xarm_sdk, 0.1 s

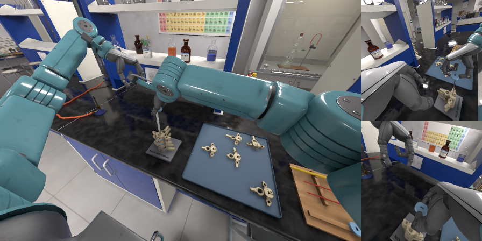R 448 273 257, -9 43 -90, 99 17 -2, 14, tips 18 27 106, 17 66 108, 6 45 66. L 500 401 326, -27 -38 -88, -82 57 0, 29, tips 15 -16 124, 15 -78 125, 7 -44 74. Base. Head 23 40. Camera 128 34 527, 71 30 -64, 40 -92 0
right.set_servo_cartesian([448.3, 273.5, 256.7, -178.7, -25.9, 99.1])
right.set_gripper_position(123)
right.move_thumb(17.8, 26.5, 106.4)
right.move_index(17.3, 66.3, 108.0)
right.move_middle(6.3, 44.6, 66.2)
left.set_servo_cartesian([499.9, 401.4, 326.5, 179.9, -28.0, -124.9])
left.set_gripper_position(260)
left.move_thumb(15.4, -16.4, 124.0)
left.move_index(15.0, -77.6, 125.4)
left.move_middle(6.6, -44.0, 74.4)
base.move(0.0, 0.0, 0.0)
head.move(23.3, 39.7)

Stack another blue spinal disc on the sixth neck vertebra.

right.set_servo_cartesian([446.2, 276.9, 253.7, -178.4, -25.9, 98.7])
right.set_gripper_position(98)
right.move_thumb(17.7, 27.7, 105.5)
right.move_index(17.7, 63.2, 107.0)
right.move_middle(6.3, 44.6, 65.6)
left.set_servo_cartesian([500.1, 400.9, 326.6, 179.9, -28.0, -124.9])
left.set_gripper_position(262)
left.move_thumb(15.6, -16.3, 124.0)
left.move_index(15.1, -76.8, 125.4)
